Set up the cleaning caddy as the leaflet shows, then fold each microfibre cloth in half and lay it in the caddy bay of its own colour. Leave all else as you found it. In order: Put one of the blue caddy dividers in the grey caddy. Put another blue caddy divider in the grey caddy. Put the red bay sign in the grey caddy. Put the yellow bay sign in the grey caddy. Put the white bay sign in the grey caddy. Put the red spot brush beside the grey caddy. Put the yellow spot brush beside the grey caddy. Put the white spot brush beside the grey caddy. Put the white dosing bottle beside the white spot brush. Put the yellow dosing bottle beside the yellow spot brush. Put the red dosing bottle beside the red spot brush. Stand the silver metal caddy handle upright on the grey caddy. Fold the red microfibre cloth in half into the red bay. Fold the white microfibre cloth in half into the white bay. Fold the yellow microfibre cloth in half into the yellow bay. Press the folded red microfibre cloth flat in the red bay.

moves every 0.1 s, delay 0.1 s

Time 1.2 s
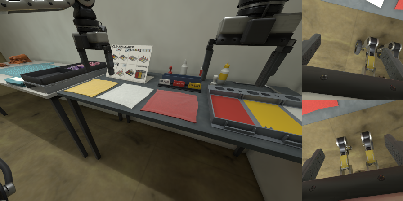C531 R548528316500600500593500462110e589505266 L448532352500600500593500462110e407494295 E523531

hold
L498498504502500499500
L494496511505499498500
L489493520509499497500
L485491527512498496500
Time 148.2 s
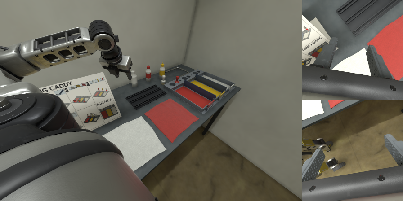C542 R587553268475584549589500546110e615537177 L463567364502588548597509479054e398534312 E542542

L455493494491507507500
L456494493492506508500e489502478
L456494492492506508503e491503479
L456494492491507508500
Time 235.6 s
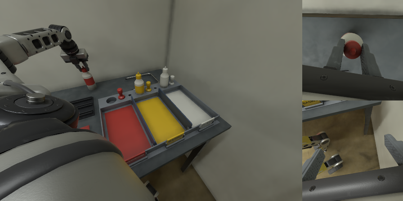C542 R587554268475584549589500546110e615537176 L394577402491594533597500524029e398528311 E542542

L500501500500500500490
L500501500500500500490
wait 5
L500493500
L500485498
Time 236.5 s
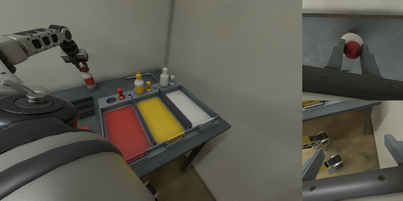C542 R587554268475584549589500546110e615537176 L394577402491594534597500524028e398527311 E542542

L504478495500501500500
L508475491500503500500
L516479485500506500500
L523486479500509500500
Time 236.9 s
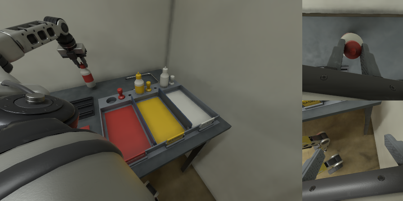C542 R587554268475584549589500546110e615537176 L396569400492594533598501522028e397526310 E542542

L525490477500511500500
L525490477500511499500
L526490477500511499500
L527490477499511500500
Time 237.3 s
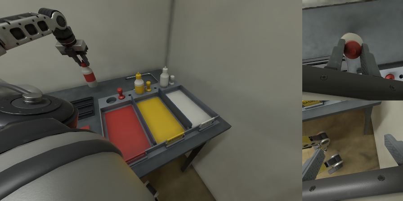C542 R587554268475584549589500546110e615537176 L406563390497594535600501508028e393522301 E542542

L528490478499511500500
L528491478500511499500
L528493478500512499500
L528495479500513500500e497503493
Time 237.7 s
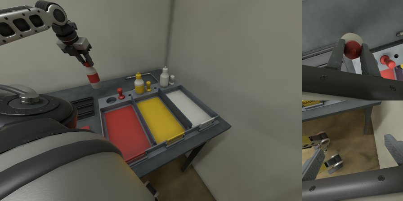C542 R587554268475584549589500546110e615537176 L418559381503594535600500492028e391520295 E542542

L528497479500513500500
L529498477500514500500
L528499476499514500500
L527502477499514500500
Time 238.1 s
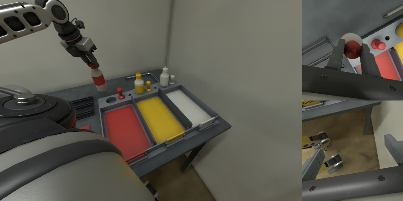C542 R587554268475584549589500546110e615537176 L431557371509594534596501472028e390521292 E542542

L523510480500511499500
L519516483500507499500
L512515488
L506511493
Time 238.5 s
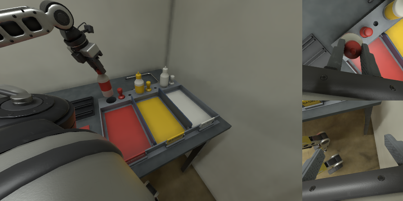C542 R587554268475584549589500546110e615537176 L440560364514594532591500458028e389521289 E542542

L502506497
hold
hold
L499502500
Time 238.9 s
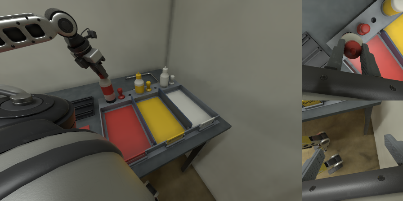C542 R587554268475584549589500546110e615537176 L442564361515594531590500457028e389521288 E542542

L499504500
L499505500
L500505500
L500504499
